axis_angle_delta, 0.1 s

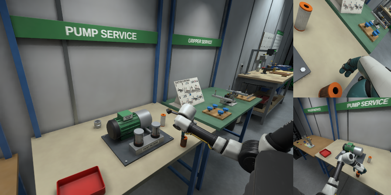R 464 -357 86, -1 0 -100, 16 -99 0, 68, tips 15 5 124, 24 89 125, 6 89 125, -10 40 66, -21 39 59. Base. Camera 209 380 593, 57 -75 -35, -79 -62 4

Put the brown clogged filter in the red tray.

position: 0.0 -0.2 -2.4; rotation: 0.00 -1.00 0.01 0.1; gripper: 6.1; thumb: 0.1 0.4 0.0; index: 0.0 -0.3 0.0; middle: 0.0 -0.3 0.0; ring: 0.0 -0.1 0.0; little: 0.0 0.0 -0.1
base: 0.0 0.0 0.0
